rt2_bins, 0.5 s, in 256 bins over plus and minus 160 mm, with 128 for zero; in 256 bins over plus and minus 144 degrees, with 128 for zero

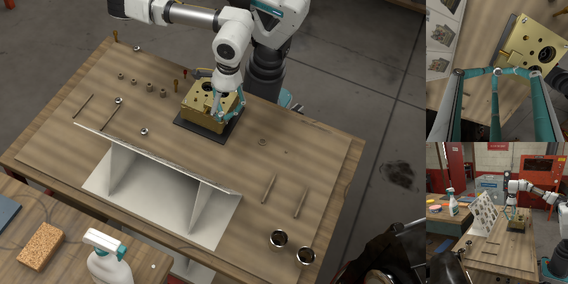R 514 64 125, 0 0 -100, -100 -1 0, 17, tips 0 -14 199, 11 13 198, -13 0 199. Base. Camera 1302 417 1250, -51 -24 -83, -51 86 7

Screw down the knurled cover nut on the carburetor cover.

0 128 128 128 128 128 126 210 128 128 128 128 128 128 128 127 127 128 128 128
